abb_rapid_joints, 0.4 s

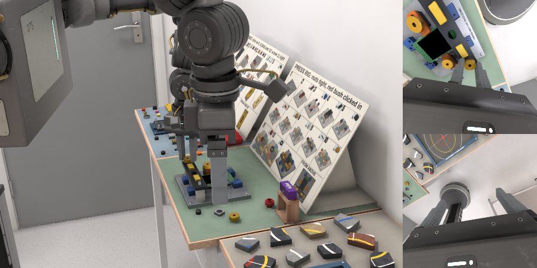R joints -38 141 31 110 -58 29 148, 488 -384 342, 0 0 -100, 0 -100 0, 110. L joints 92 35 -125 122 -60 -16 -124, 396 254 74, 0 0 -100, -89 45 0, 24. Torso joints 822. Base. Camera 495 -1078 699, -4 92 -39, 100 2 -5
T_ROB_R: MoveAbsJ [-37.9,140.9,30.8,109.6,-58.1,29.0,148.2], vmax, fine, tool0;
T_ROB_R: g_MoveTo 110.0;
T_ROB_L: MoveAbsJ [91.5,34.9,-124.8,122.5,-59.7,-16.3,-124.3], vmax, fine, tool0;
T_ROB_L: g_MoveTo 24.3;
Set_torso [821.9];
Set_base [0.0,0.0,0.0];

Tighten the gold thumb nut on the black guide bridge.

T_ROB_R: MoveAbsJ [-37.8,140.8,30.7,109.6,-58.1,29.0,148.1], vmax, fine, tool0;
T_ROB_L: MoveAbsJ [93.0,34.0,-126.8,122.8,-58.2,-15.9,-163.7], vmax, fine, tool0;
T_ROB_L: g_MoveTo 0.0;
